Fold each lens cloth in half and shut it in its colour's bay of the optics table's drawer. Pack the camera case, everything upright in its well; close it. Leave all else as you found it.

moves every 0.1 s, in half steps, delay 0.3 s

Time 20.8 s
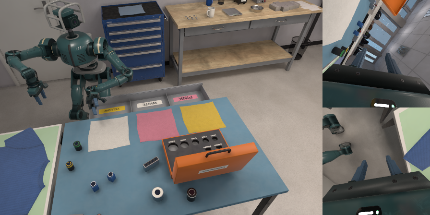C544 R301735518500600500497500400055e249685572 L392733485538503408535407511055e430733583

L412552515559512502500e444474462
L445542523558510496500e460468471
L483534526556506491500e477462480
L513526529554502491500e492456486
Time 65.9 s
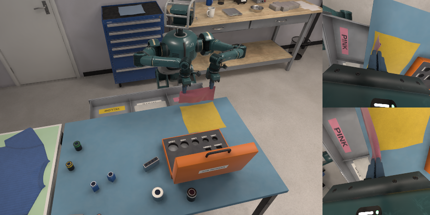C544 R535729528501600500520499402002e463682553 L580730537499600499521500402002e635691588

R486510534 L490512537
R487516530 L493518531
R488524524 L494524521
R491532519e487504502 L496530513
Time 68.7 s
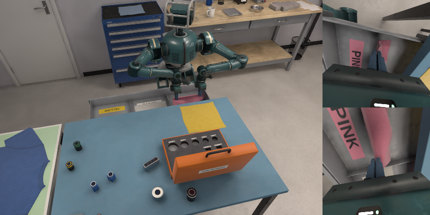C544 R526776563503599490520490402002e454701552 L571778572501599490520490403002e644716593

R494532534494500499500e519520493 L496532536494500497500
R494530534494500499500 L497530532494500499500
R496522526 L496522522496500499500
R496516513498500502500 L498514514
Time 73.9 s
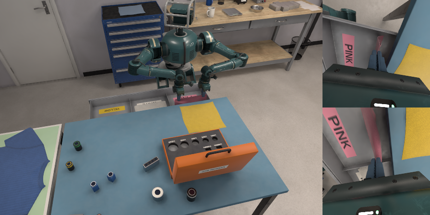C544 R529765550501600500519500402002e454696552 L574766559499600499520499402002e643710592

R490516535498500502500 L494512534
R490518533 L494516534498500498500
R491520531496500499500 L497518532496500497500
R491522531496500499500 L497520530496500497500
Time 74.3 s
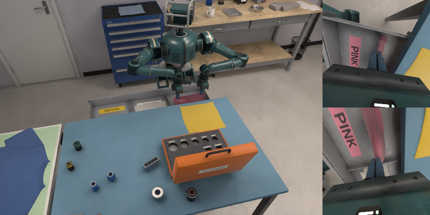C544 R528767557501600499519499402002e453697552 L573768566499600499520499402002e644712593

R491522531496500501500e502502498 L497520530496498497500
R491522531496500501500 L497524530496498497500e504506503
R491522531494500501500 L497526530494500497500
R491524529494502499500 L495526530494500499500
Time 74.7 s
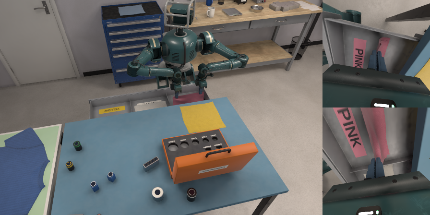C544 R526771563501600497520496402002e453699552 L571772572500600496520496402002e644714593

R491526527494502499500 L495528528494500499500
R492526523494500501500 L496528524494500497500
R492526523494500501500 L496530524494500497500
R494528523494500499500 L498530524494500497500
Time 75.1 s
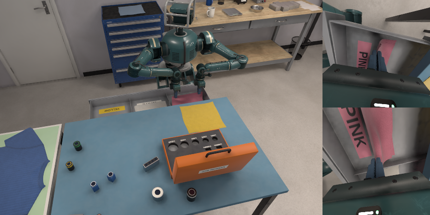C544 R525776569502600492519492402002e454701552 L570777578500600492520492402002e644717594

R494530523494500499500 L498530524
R494532521 L499530520496500497500
R493532517498500502500 L497530518
R494524513498500500500 L500524514498500500500
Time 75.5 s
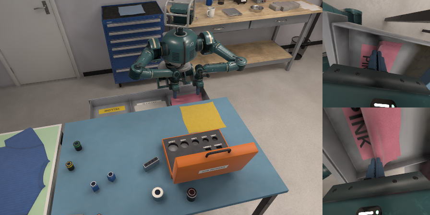C544 R524781573503599489519488403002e456704551 L569783582501599488520488403002e643720593

R496514510498500500500 L501516508498500500500
R497506506
L502502502
R498502502
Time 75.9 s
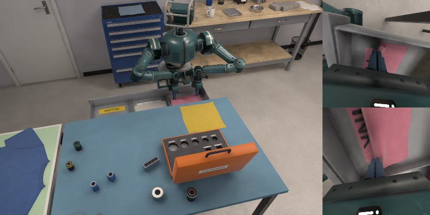C544 R523786576503599487519486403002e457709550 L568788585501599486520486403002e642724594

hold
R498502502500500502520 L502502502500500500520
hold
hold
L500500500
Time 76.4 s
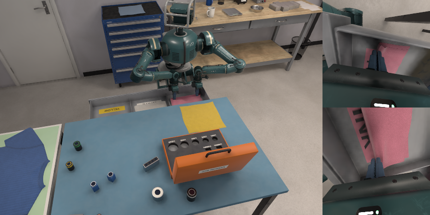C544 R523787577503599486519486403006e458709550 L569788585502599486520486403005e642724594

hold
hold
R499494508 L499494506
R498486514500500500509 L498486512500500500509
R498476512 L498474514502500500500
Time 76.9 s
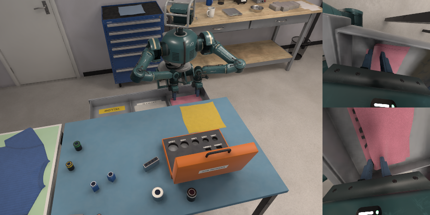C544 R523787577502599486520486403022e458709550 L569789585502599486520486403022e642724594

R499468506502500500510 L500464510502500498509
R500464498504500501500 L500460500504500501500
R503464492506500501500 L499462492504500501503
R504464489506500501500 L500464486506500501500
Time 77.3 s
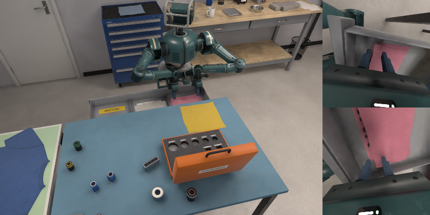C544 R523783579503599486520486403035e458707550 L568785588502599487520487403035e642722593

R502464486506500501505 L501466484506500501500
R501464482506500501500 L503466480506500501500
R503464480506500501503e486470508 L505466481506500501505
R504464478506500501500 L505466481506500501500e504470499
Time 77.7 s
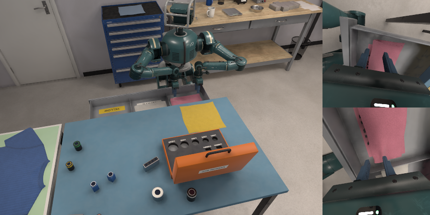C544 R523775577502600490520490402041e455702551 L568776586501599490520490403039e643717593

R504462478506500501500 L505466483506500501500e504472501
R504464478506500501500 L503464480504500501500
R504468478504500501505 L505466483506500501505
R503470480504500501500 L505466481506500501500
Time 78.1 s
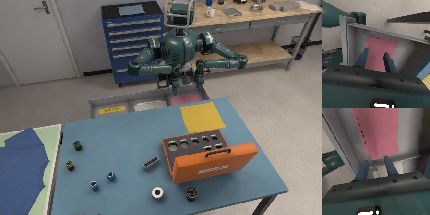C544 R524768573501600495520495402044e452696553 L569769582500600494520494402044e644712593

R505470483506500501500 L501468482504500501500
R504476487 L500476486504500501500
R501486492 L501486492
L503494496
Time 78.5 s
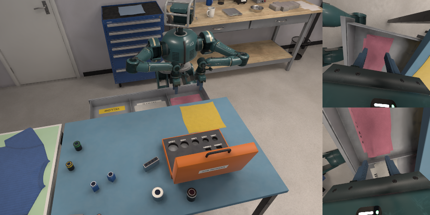C544 R524760569501600498520498402049e451692554 L570762578499600498520498402049e644708593

R500498500
L500500500
R500500500
R501500496 L500500498
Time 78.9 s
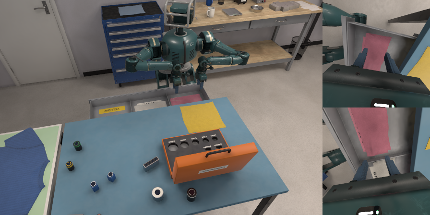C544 R525758567501600500520500402049e451692554 L571759576499600500520500402049e644707593

R505496483 L505496483
R510492465 L510492463
R518488444502502502500 L514490444
R522486431 L516490430
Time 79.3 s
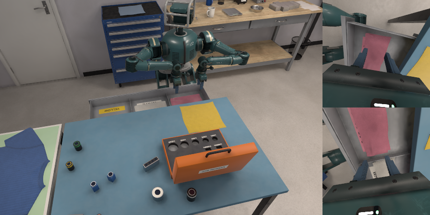C544 R525757566501600500520499402049e451692554 L571759575499600500520500402049e644707593

R523484425500502500500 L519488424500502500500
R519484424 L521484424
R517484422 L523482423
R517486422e523494494 L522484421
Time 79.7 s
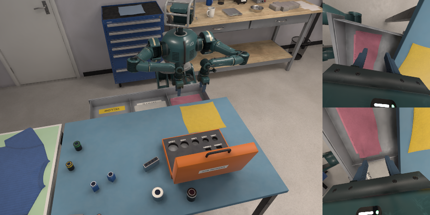C544 R529754552500600501519501402049e454691553 L574756561499600500519500402049e643706592

R517486422e528492493 L520486418498502500500e479486482
R519486424498502500500 L520486416
R521492423 L520494418
R522502419 L522504421
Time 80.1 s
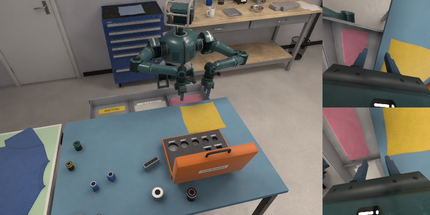C544 R533751535500600501518501402049e459691551 L579753544499600500519501402049e640704589

R520508418 L520508418
R518512420 L518510416
R516514420 L518514418
R515518421 L517520422
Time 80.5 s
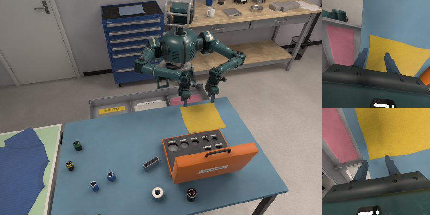C544 R537751518500600501517501402049e468692549 L583752527499600500518500402049e632704584

R513532437 L515532436
R510544453 L512544455
R507542473 L508542475
R504530489 L504532489
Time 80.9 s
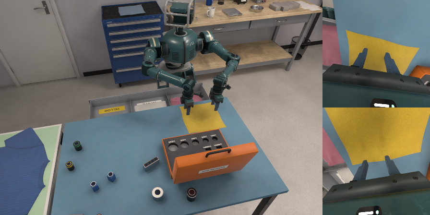C544 R541755503500600501517501402049e479697547 L587757511499600500518501402049e621705578

R501514496 L501514496
hold
hold
hold
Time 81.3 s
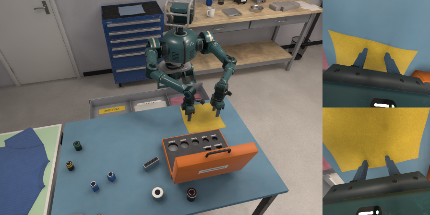C544 R541762499500600500517500402049e483700547 L588763507499600500518500402049e618708577

R502502500 L500502500
R502504502 L500506502
R502508502 L498510502
R500510502 L498510502
R502510502 L496510499e498498500
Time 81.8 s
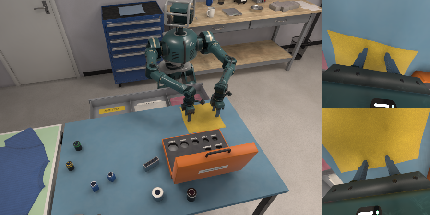C544 R542762499500600500517500402049e483701547 L588764507499600500518500402049e618709577

R502510502 L498508500
R502508502 L498506500
R502506502
R502508502
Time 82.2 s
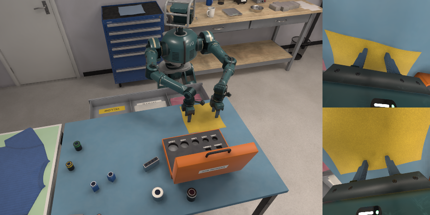C544 R542764500500600500517500402049e483702547 L587766507499600500518500402050e618709577

hold
L498506500
hold
R502508502500500500493 L498506500500500502493
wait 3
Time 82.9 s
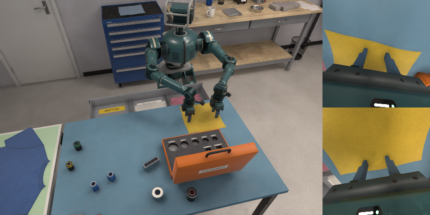C544 R542764500500600500518500402045e483702547 L587766507499600499518499402049e618709577

R502508498500500498493 L500506498500500500493
hold
hold
R500508498500500500493 L500506498500500500493
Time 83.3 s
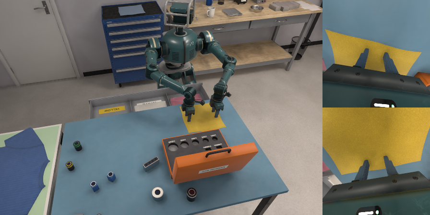C544 R542764500500600500518500402037e483702547 L587766507499600499518500402037e618709577

hold
hold
R500508498500500500493 L500506500500500500493
hold
